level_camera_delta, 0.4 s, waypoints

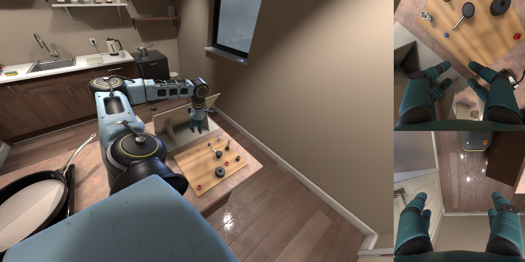R 494 293 -57, 0 100 0, -53 0 85, 112, tips 19 -66 131, 19 66 131, -19 66 131, -19 -66 131. L 5 473 496, -1 100 -1, -23 -1 -97, 30, tips 19 23 130, 19 -23 131, -19 -23 131, -19 24 130. Base. Head 58 45. Camera 1578, 0 71 71, 100 0 0

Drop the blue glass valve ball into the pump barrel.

R500500500500500500500 L554613536501518499497t500499500i500501501m500500501r500498501 B500500500 E499500
